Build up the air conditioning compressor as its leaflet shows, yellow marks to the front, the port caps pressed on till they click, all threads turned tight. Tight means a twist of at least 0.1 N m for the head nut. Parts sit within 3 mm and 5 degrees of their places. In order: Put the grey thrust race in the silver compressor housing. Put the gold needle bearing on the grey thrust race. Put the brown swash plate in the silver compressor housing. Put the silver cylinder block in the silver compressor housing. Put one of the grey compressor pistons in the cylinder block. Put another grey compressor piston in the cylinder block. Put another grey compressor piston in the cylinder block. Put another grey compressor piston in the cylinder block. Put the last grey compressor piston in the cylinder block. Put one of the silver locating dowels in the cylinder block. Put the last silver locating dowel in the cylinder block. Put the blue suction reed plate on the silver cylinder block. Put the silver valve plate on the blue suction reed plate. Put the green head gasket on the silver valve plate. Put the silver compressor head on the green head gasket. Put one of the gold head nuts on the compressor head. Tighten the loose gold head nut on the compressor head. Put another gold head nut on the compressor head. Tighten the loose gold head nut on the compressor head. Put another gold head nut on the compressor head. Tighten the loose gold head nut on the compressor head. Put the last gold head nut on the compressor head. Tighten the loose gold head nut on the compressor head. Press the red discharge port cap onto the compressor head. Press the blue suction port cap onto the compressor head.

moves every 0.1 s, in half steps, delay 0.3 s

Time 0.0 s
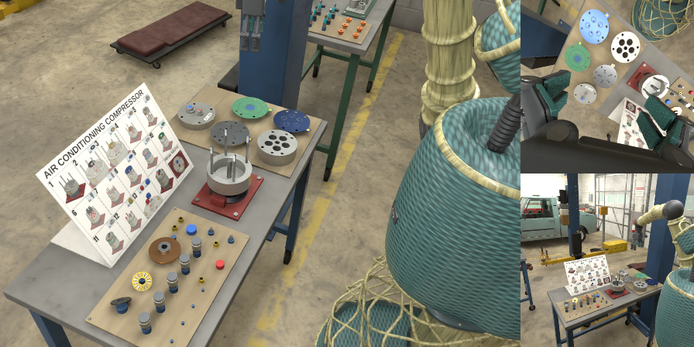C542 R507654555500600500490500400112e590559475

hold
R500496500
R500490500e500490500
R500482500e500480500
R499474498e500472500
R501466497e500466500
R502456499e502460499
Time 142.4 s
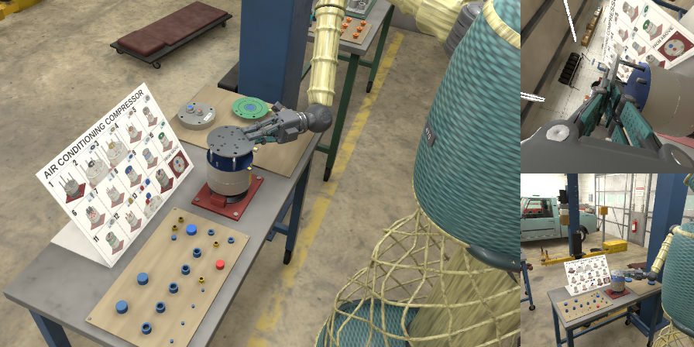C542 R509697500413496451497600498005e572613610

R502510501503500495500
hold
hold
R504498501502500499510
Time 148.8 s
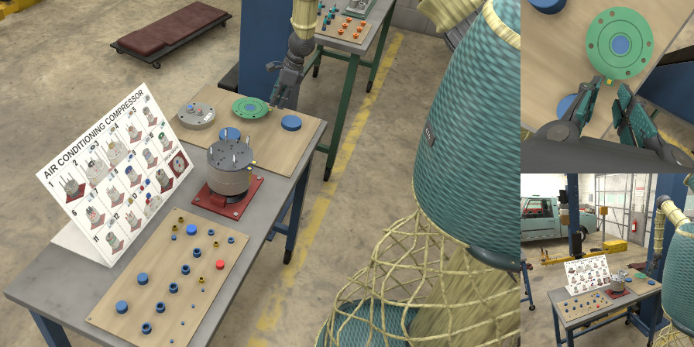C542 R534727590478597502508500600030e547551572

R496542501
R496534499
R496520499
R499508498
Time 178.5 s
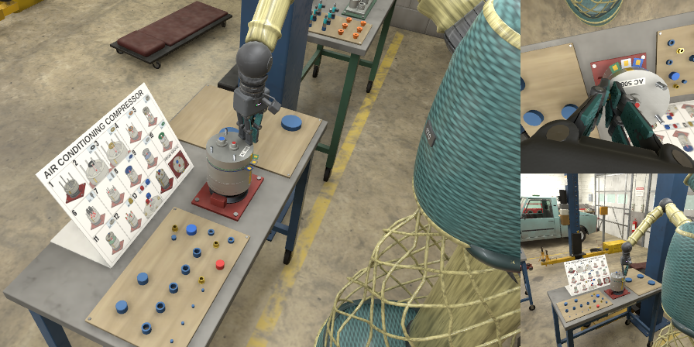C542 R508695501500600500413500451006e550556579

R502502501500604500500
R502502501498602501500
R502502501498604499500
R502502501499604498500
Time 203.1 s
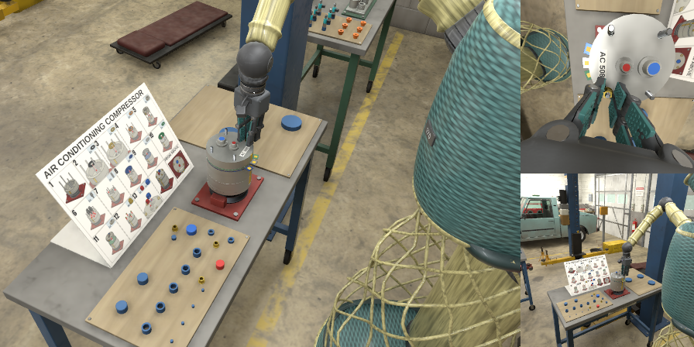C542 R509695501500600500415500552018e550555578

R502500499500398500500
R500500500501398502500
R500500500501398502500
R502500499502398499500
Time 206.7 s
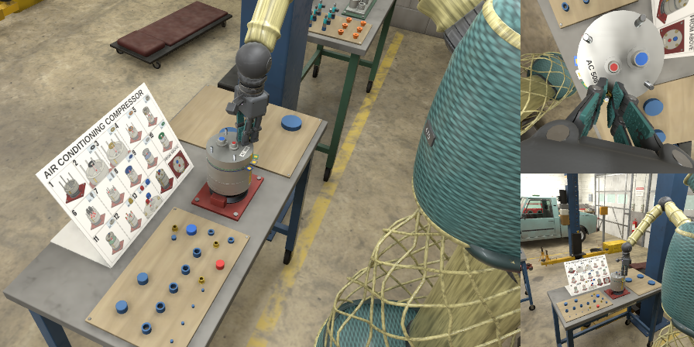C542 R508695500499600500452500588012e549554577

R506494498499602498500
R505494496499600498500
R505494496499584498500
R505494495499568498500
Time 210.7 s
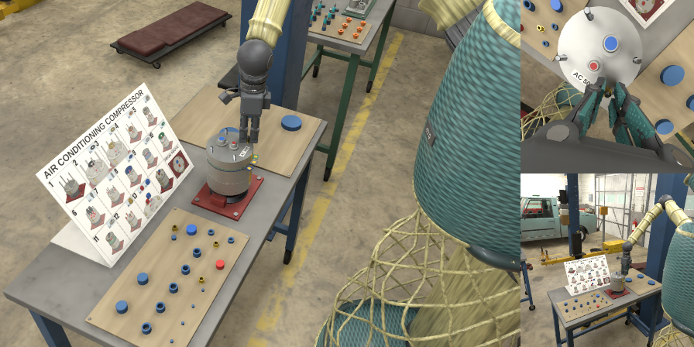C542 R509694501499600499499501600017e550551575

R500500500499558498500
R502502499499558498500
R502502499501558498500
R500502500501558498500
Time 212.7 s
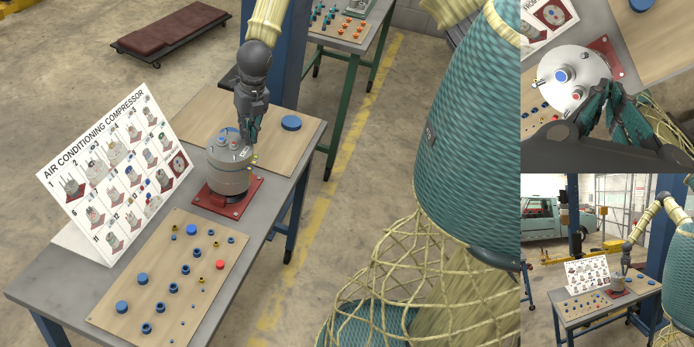C542 R508694501500600499593500536008e548544567

R500500500500522500500
hold
hold
R499500498500502500510
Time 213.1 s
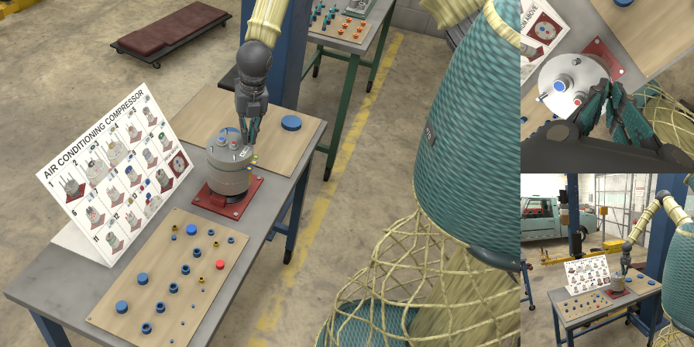C542 R508694501500600500599500514009e547542564

R499500498500502500509
hold
hold
hold
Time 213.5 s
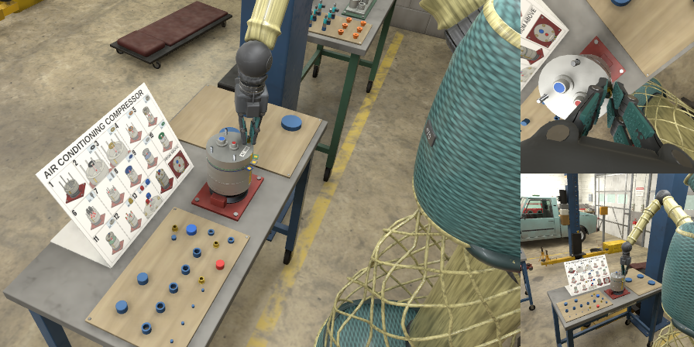C542 R508694500500600500599500513018e547542564

hold
R500484500
R499468498500500500503
R498454486500496500500
R494448469500488500500
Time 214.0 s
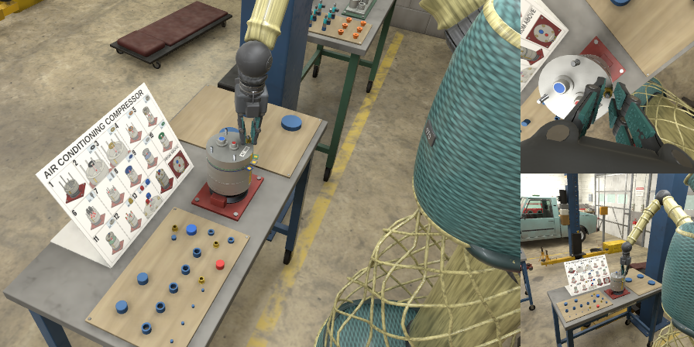C542 R508694500500600500599500513018e547542564

R484460440500468500500
R476480413500448500500
R473506402502432499500
R473524402500420500500
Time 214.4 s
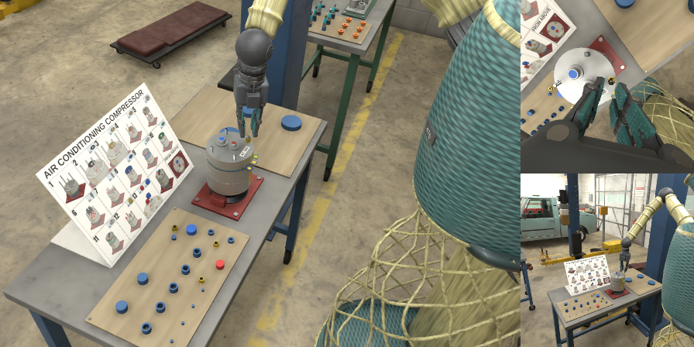C542 R507683494500600500597500525021e550538563

R476540405500416500500
R476552411498416501500
R477564417498414501500
R479572423499414502500
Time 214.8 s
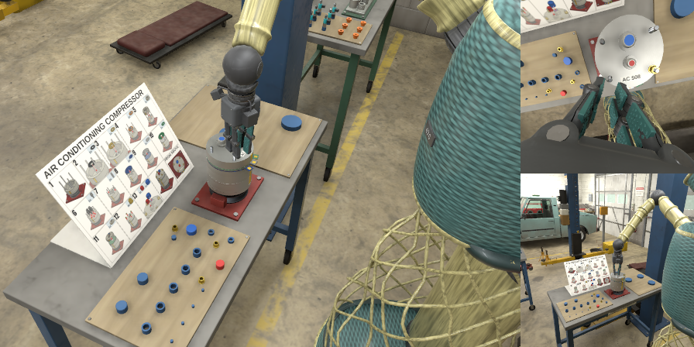C542 R501687472500600501568499574021e536545550

R481582431499414502500
R484586442499416502500
R488592449499416502500
R489590459501420502500
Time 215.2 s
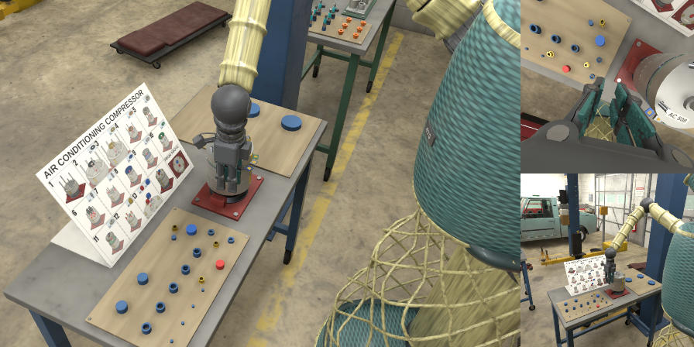C542 R497700457501600501517499599021e525557540

R492582469501430502500
R494568479499444502500
R497548488498462501500
R499528496498476501500
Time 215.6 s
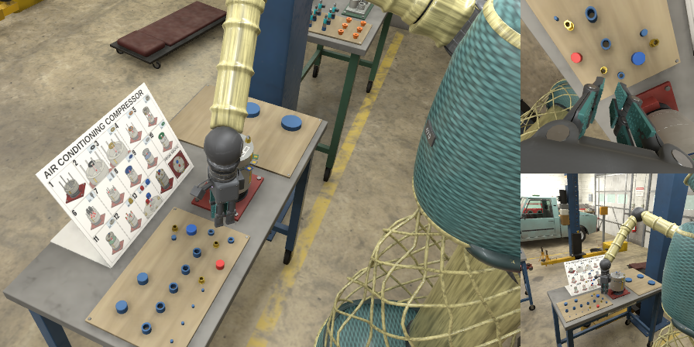C542 R493722446500600501451499587021e513578527

R499512498
R500502500501498502500
hold
R500500500500500500500
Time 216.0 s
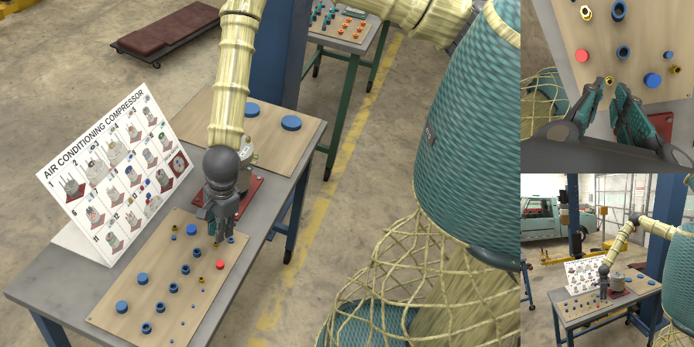C542 R493729444500600500434500575021e510584525

hold
hold
R497508497
R494518493
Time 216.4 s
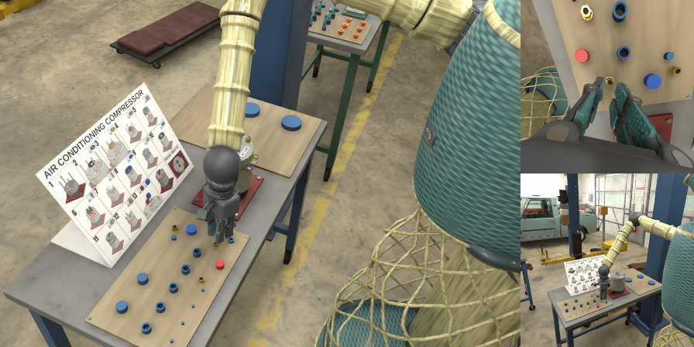C542 R493729444500600500434500575021e510584524

R490530492
R489538491
R492532494
R498520499
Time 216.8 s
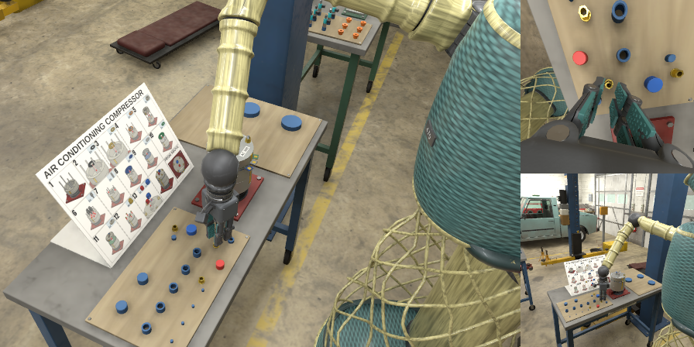C542 R492732443500600500434500575021e510586523

hold
R502500499
hold
hold
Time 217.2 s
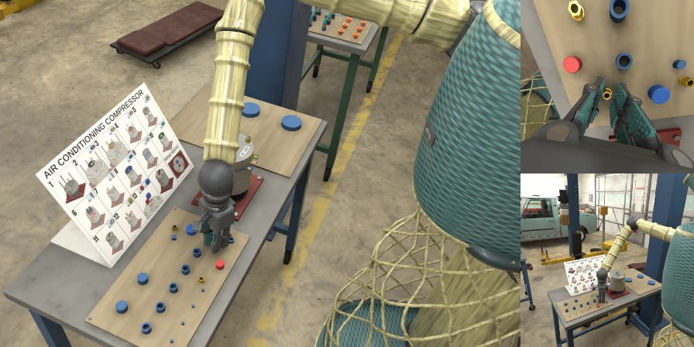C542 R490738443500600500434500575021e508591521

R500500500500500500479
hold
hold
hold
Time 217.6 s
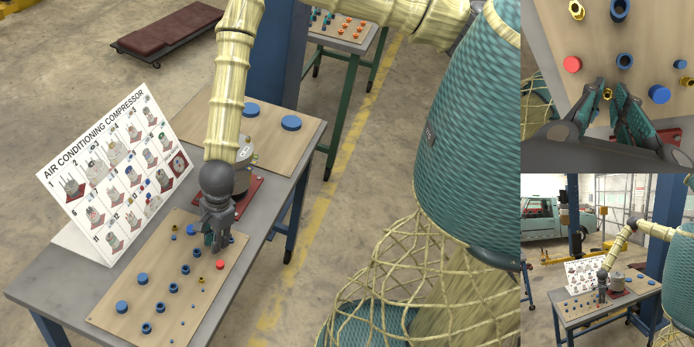C542 R491738442500600500434500575018e508591521

hold
hold
R500482500
R499464502500494500500
R495444514500470500500
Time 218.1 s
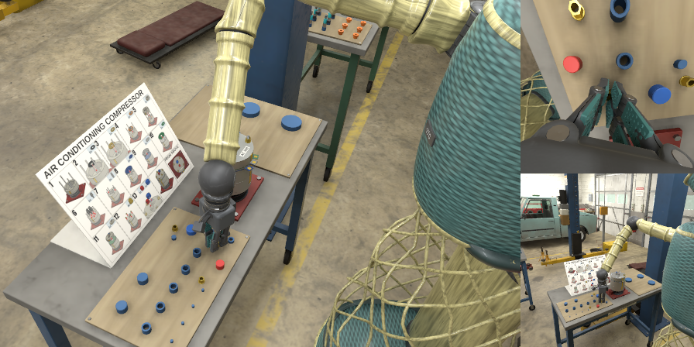C542 R491738442500600500434500575008e508591521

R493432527500446500500
R490434534500426500500
R490446534502414499500
R489452534502412499500
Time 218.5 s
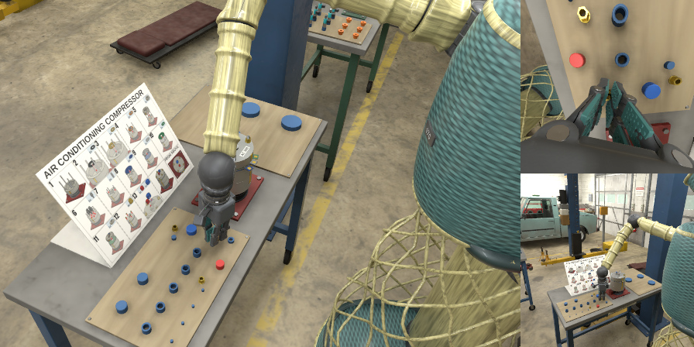C542 R490731444500600500427500568008e510586524

R487452537500410500500
R490452538501408502500
R490456538502410501500
R487458537502412499500
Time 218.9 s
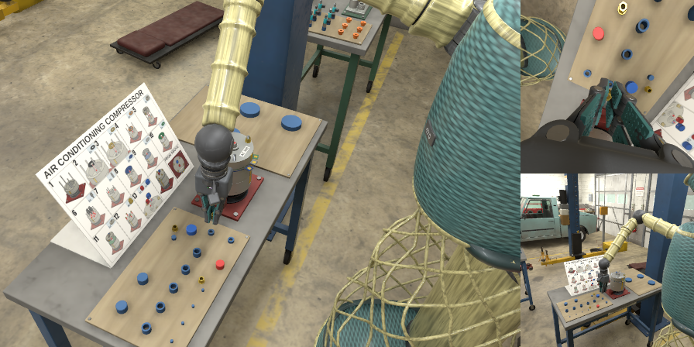C542 R487716452500600500400500505008e516578539

R487458537502412499500e527502563
R488458539501414502500e526508559
R489460542501412502500
R489460542502412499500
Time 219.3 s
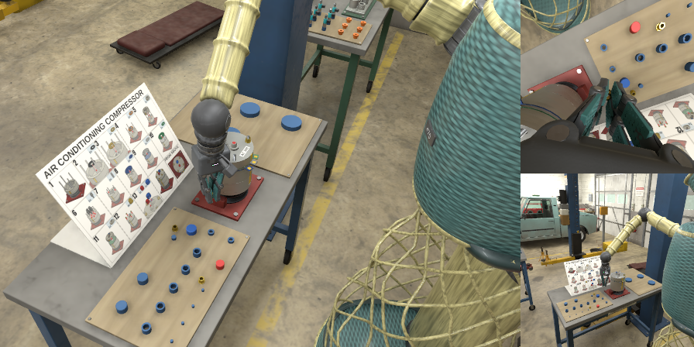C542 R485708460500600500415500447008e520576547

R488462539502412499500
R486460539502412501500
R486462541502412501500e530506548
R489466542502420499500e528518548
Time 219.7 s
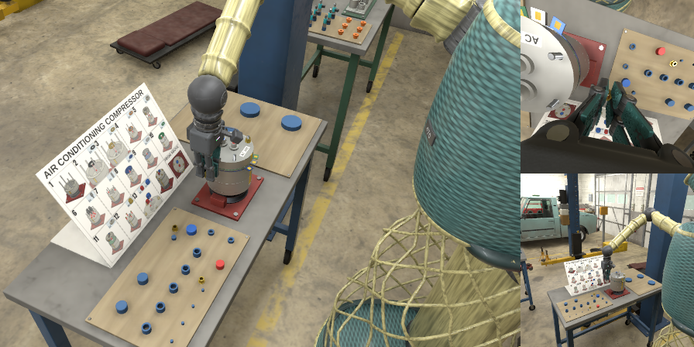C542 R482697470500600500475500403008e528575562

R490472538500426500500
R491482527500444500500
R494492516502464501500
R498498507502482501500
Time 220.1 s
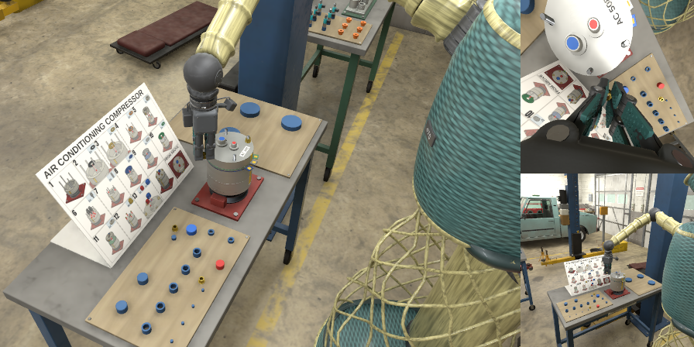C542 R479689479500600500537500407008e534577572

hold
hold
R508500506
R518500514
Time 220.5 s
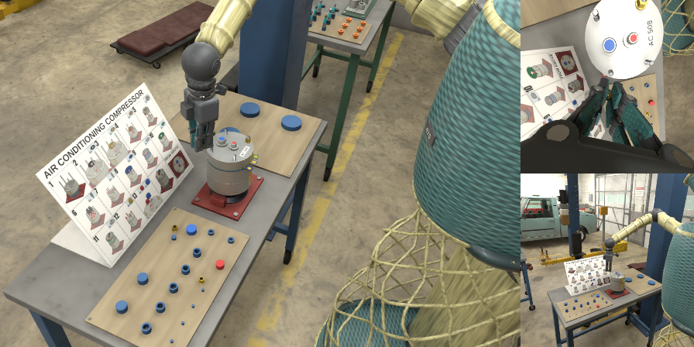C542 R478688483500600500558500419008e536577574

R526502518
R527504522
R518508514499500498500
R507514504
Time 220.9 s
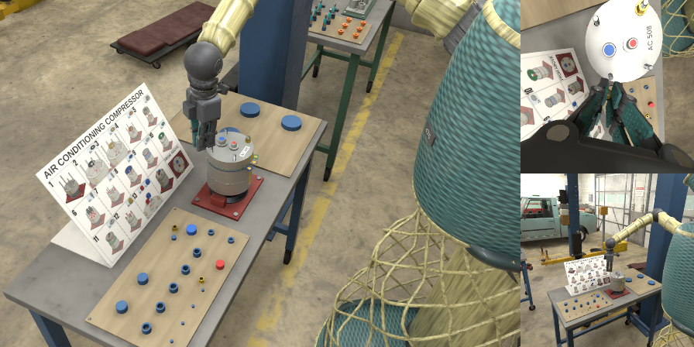C542 R480688484500600500558500419008e537577576

R502518499
R499518498
R500516500
R500516500
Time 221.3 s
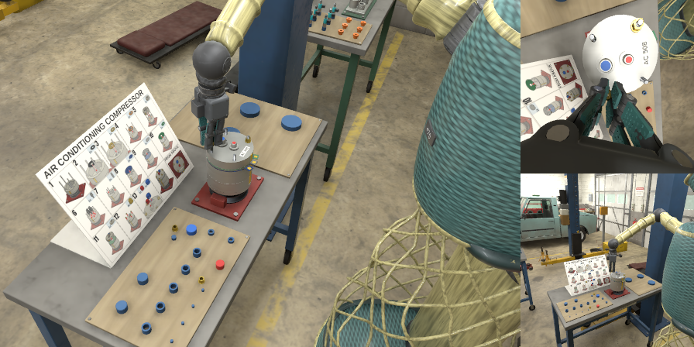C542 R484690487500600500558500419008e539579579

hold
hold
hold
R500498500500544500500
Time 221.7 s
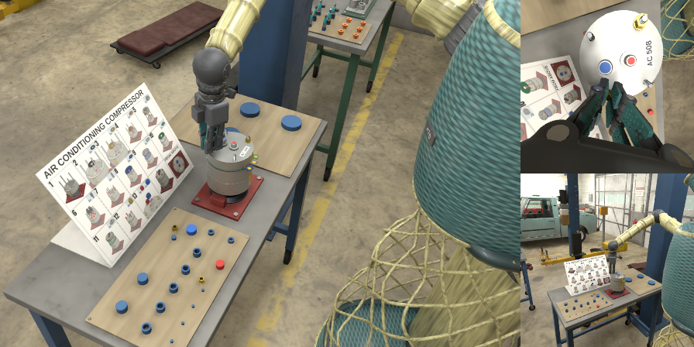C542 R484694487500600500558500419008e538580578

R500498500500588500500
R500498500500600500500
R499498498498602501500
R499498498498602501500e499496496
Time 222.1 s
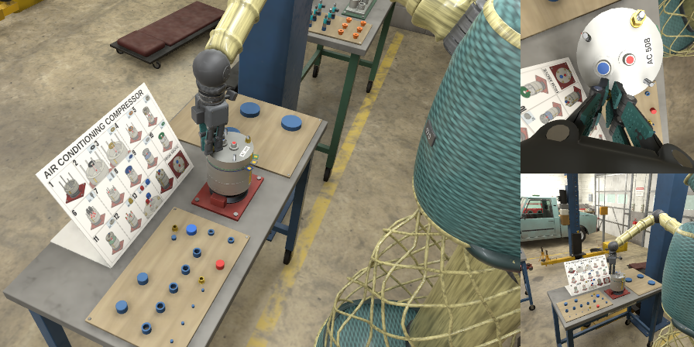C542 R484694487500600500538500408008e538579578

R500498500498600499500
R500498500498600499500
R500498500500602500500
R499498498500602500500
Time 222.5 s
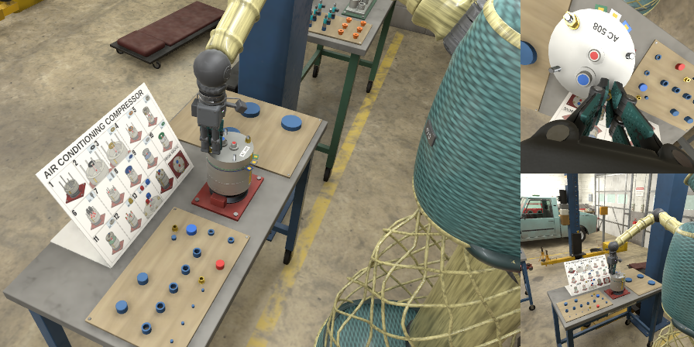C542 R484694487500600500471500404008e538578577

R499498498498602499500
R500498500498602499500
R500498500499602498500
R500498500500602500500e498490492
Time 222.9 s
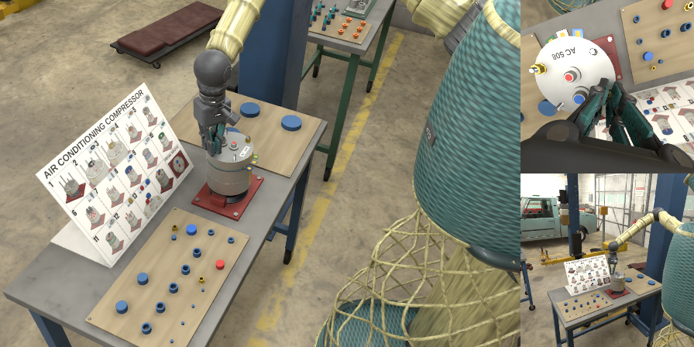C542 R484695487500600500408500461008e538574575

R499498498500602500500
R500498500498600501500
R499498498498600501500e494452464
R499498498499602498500e490414432
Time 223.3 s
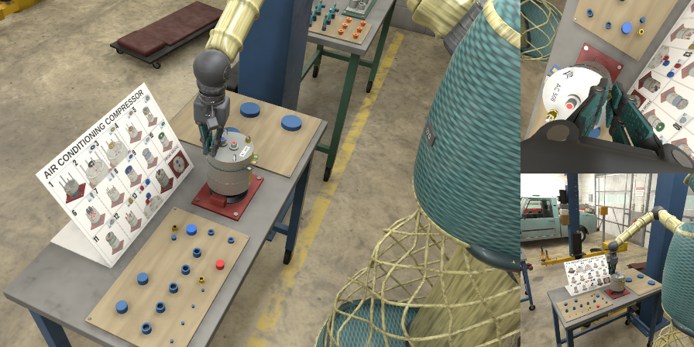C542 R484695487500600500407500537008e537572573

R498498499499602498500e491426436
R498498499500602500500
R498498501500602500500
R498498501500602500500
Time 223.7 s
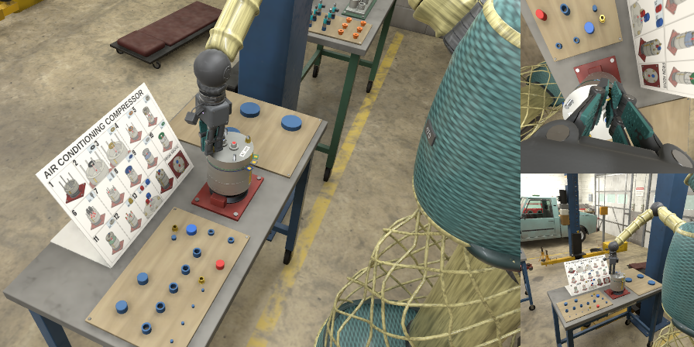C542 R484695487500600499460501592008e536559563

R498498499500604500500
R498498499499606498500
R498498499499606498500
R498498499500606500500
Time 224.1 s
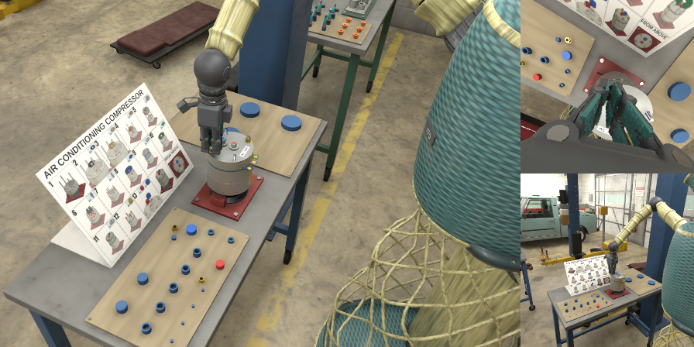C542 R484695487500600500527500596008e535554558

R498498499500608500500
R498498499500606500500e497458436
R498498499500572500500
R498498499500528500500
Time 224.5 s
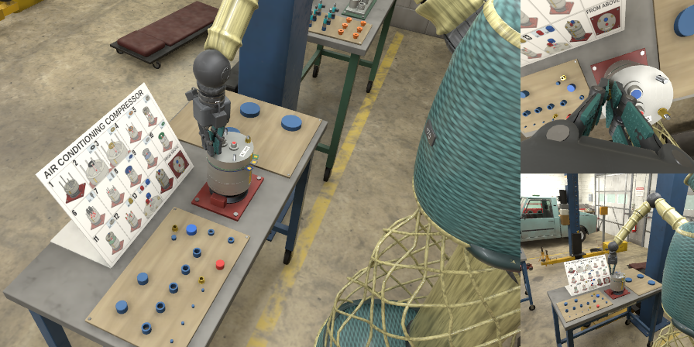C542 R484695487500600500589500546008e534546548

hold
hold
R500500500500500500500
hold
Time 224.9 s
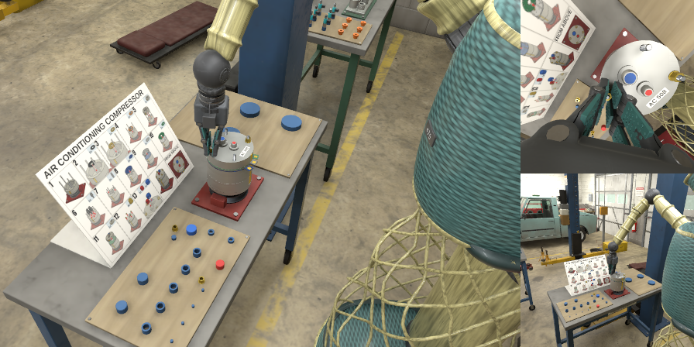C542 R484695487500600500600500494008e534541540

hold
hold
R500500500500500500500
hold
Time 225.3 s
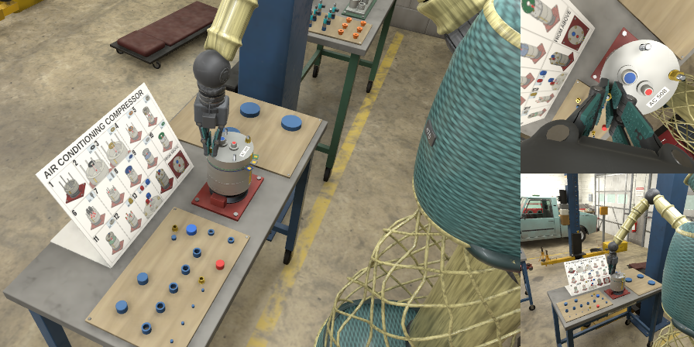C542 R484695487500600500600500493008e534541539

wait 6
R500498500502452499510
R499496498504404499500
R499496498503392497500
R500498500505392495500
R499500498503392495500
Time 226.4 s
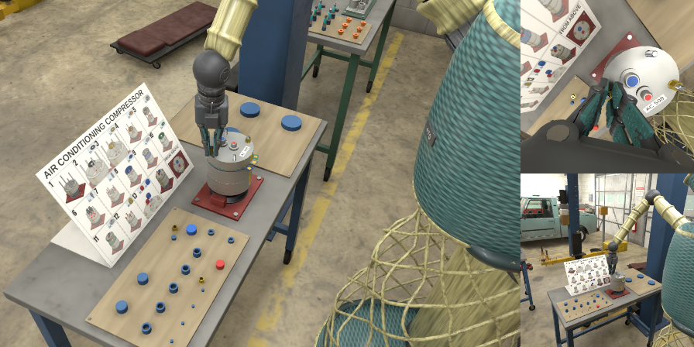C542 R484695487501600501598499518016e534542542

R499498498502396493500
R502500499502396493500
R502498499500396492500
R499500498500398492500
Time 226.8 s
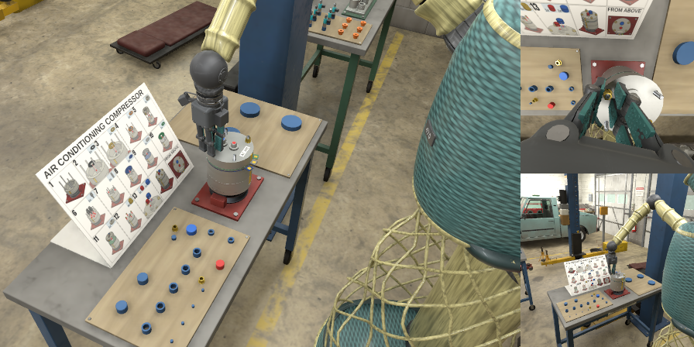C542 R484694487503600504553495585018e534551552

R499500498498398494500
R501500498496396493500
R500498500496396493500
R500500500496398495500e502538529
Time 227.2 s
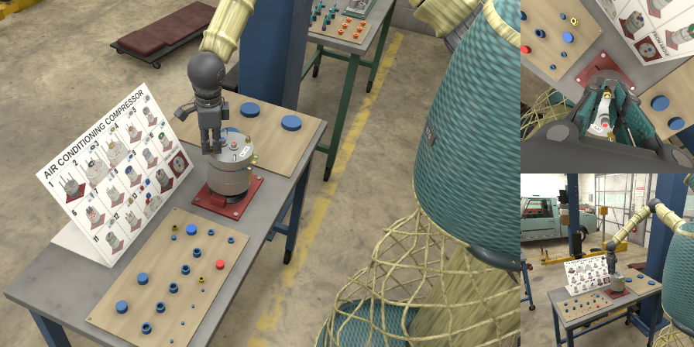C542 R484694487505600507477494597018e533558558

R500502500496398493500
R500500500496398493500
R500500500496398495500
R501500498496400495500
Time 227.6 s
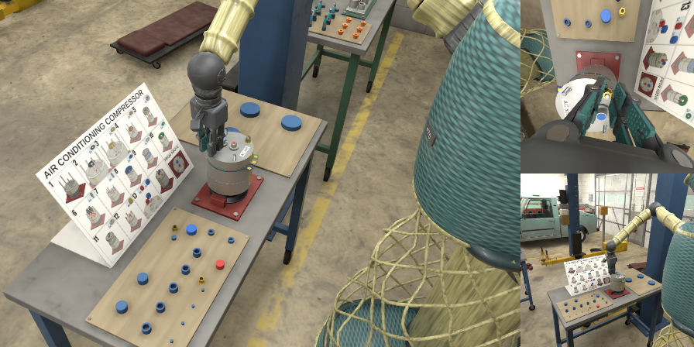C542 R484694487505600507414500551018e533565564

R501500498496400493500
R500500500496400493500
R500500500496402493500
R502500499496402493500
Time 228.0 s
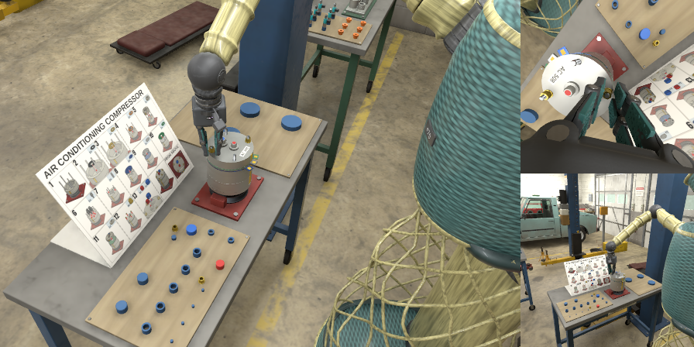C542 R484694487504600507403506476018e534570568

R501500498496402495500
R499498498496402495500
R500498500496400493500
R500500500496400493500
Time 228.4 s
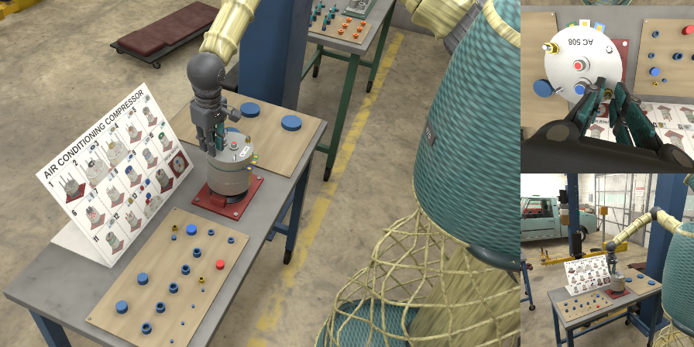C542 R484694487505600507446509416018e534574571

R500500500496402495500
R502500499496418495500
R501500498497456497500
R499500498500488500500
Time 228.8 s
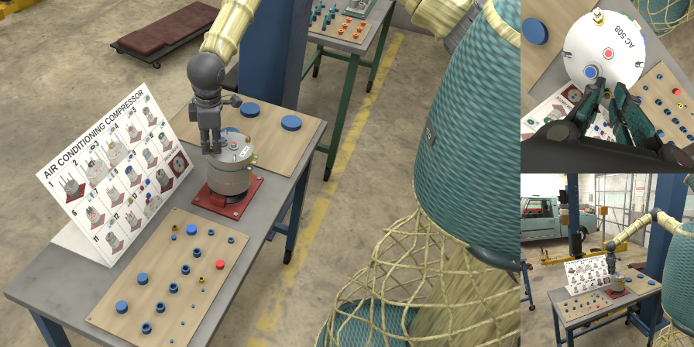C542 R484694487505600507520506402018e535576572

hold
R500498500500500500500
hold
hold
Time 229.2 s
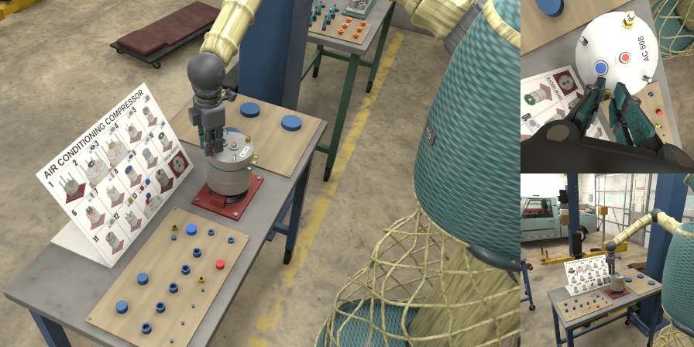C542 R484694487505600507547504412018e535578573

R499500498503542503482
R499500498504586505500
R501500498504600507500
R502500499504600507500e498492494
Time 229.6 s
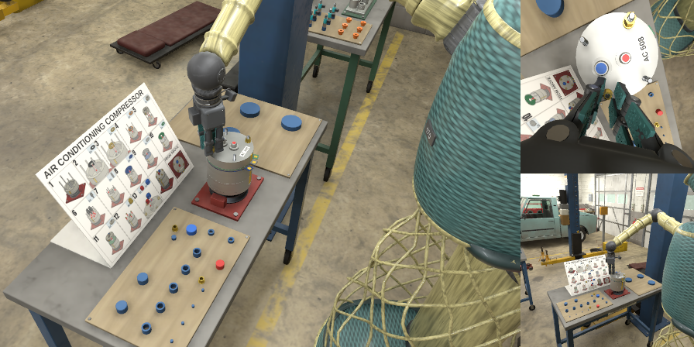C542 R484694487505600507543504410018e535578573

R500498500504600505500
R500498500504598505500
R502498499506598507500
R501498498506600507500
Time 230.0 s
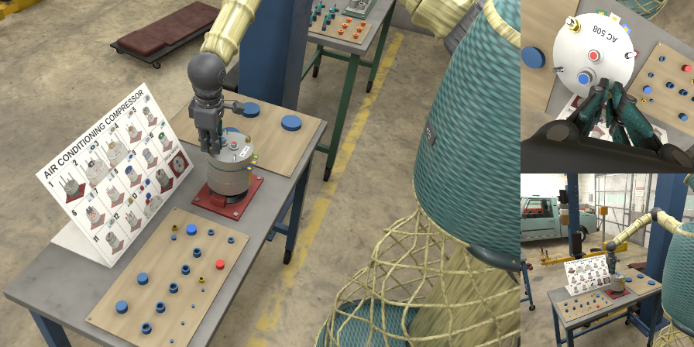C542 R484694487505600507469508405008e535575572

R501498498506600507500
R502498499504600507500
R500498500504600507500
R499498498505600505500
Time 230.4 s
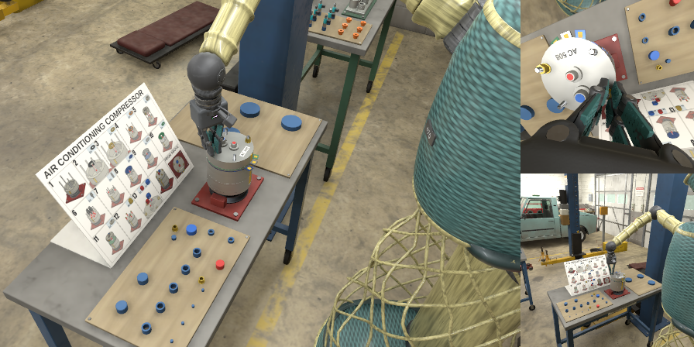C542 R484694487505600507412507453008e534572570

R499498498505600505500
R501500498504600507500e496456464
R501498498505602509500e495446452
R501498498506604507500
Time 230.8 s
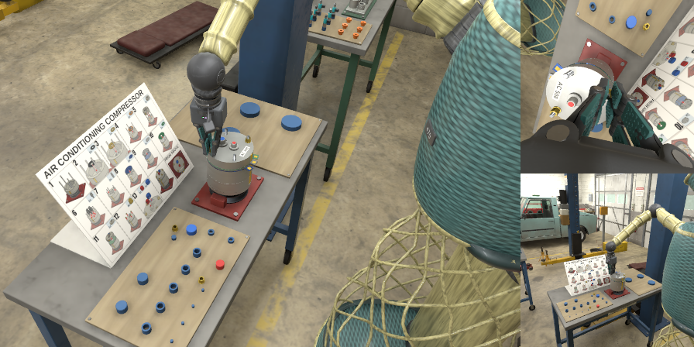C542 R484694487505600507404503528008e534568567

R499498498506604507500
R499498498504604507500e496464464
R499498498504604507500
R499498498506604507500
